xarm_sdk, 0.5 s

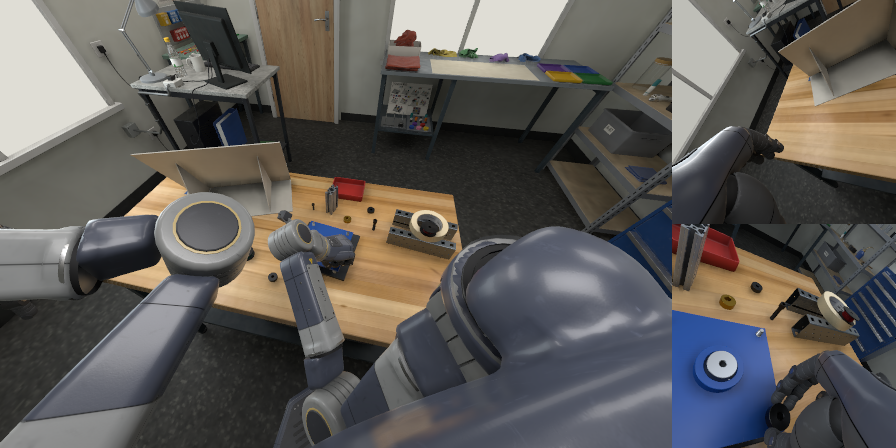R 399 -208 867, 0 -1 -100, 8 -100 1, 23, tips 15 25 124, 24 63 125, 6 64 125, -10 40 66, -21 39 60. L 468 275 1120, 0 0 -100, -100 -1 0, 96, tips 15 12 123, 21 -106 124, 4 -106 125, -13 -107 122, -28 -104 102. Base. Head -30 50. Camera 101 -38 1437, 56 -32 -76, -50 -87 0
right.set_servo_cartesian([399.1, -207.7, 867.3, 179.5, 0.0, 4.8])
right.set_gripper_position(207)
right.move_thumb(14.9, 25.0, 124.3)
right.move_index(24.1, 62.5, 125.3)
right.move_middle(6.5, 64.3, 124.7)
right.move_ring(-10.0, 40.0, 65.9)
right.move_little(-21.4, 38.8, 59.7)
left.set_servo_cartesian([467.6, 275.3, 1119.8, 179.8, 0.0, -89.4])
left.set_gripper_position(850)
left.move_thumb(15.1, 12.0, 123.1)
left.move_index(21.1, -105.7, 124.2)
left.move_middle(4.0, -106.2, 125.3)
left.move_ring(-12.5, -106.9, 121.5)
left.move_little(-28.1, -104.4, 102.2)
base.move(0.0, 0.0, 0.0)
head.move(-29.7, 49.6)

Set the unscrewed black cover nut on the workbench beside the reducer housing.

right.set_servo_cartesian([399.4, -206.6, 866.8, 180.1, 0.3, 27.1])
right.set_gripper_position(56)
right.move_thumb(16.1, 37.4, 122.0)
right.move_index(22.9, 57.4, 123.4)
right.move_middle(6.0, 59.4, 122.8)
right.move_ring(-9.9, 40.1, 60.9)
right.move_little(-20.9, 39.4, 54.8)
left.set_servo_cartesian([467.3, 275.4, 1119.9, 179.8, 0.0, -89.4])
base.move(0.0, -0.1, 0.0)
